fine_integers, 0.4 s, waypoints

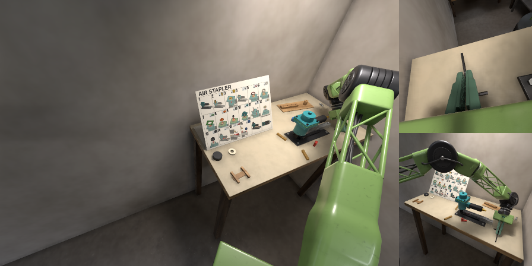R 984 -256 4, -49 -51 -71, -72 69 0, 5. Base. Head 23 45. Camera 14 227 692, 65 28 -71, 40 -92 0
98357,-25583,384,9376,-22014,3922,499,0,0,0,4075,7835

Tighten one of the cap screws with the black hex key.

98105,-25052,2156,9582,-22297,3742,0,4,1,0,4075,7835
